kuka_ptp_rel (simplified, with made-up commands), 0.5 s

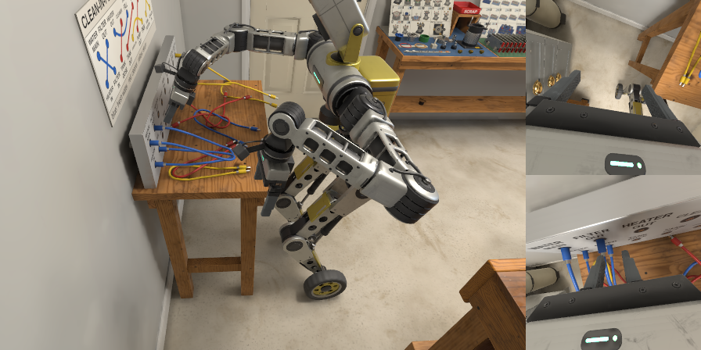R joints 92 17 -86 81 64 -82 70, 586 -39 965, 50 1 -87, -7 -100 -5, 30. L joints 116 91 -93 124 -83 100 -146, 337 380 1011, 20 0 -98, 0 -100 0, 110. Torso joints 354. Base. Camera 442 920 1590, -14 -71 -69, -99 15 4

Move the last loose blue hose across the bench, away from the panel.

R: PTP_REL {A1 -6.26, A2 21.58, A3 3.98, A4 15.92, A5 6.68, A6 7.87, A7 -5.91}
R: GRIP(27.3)
L: PTP_REL {A1 -0.08, A2 0.14, A3 -0.09, A4 0.10, A5 -0.11, A6 -0.15, A7 -0.05}
SET_torso({t1 1.0})
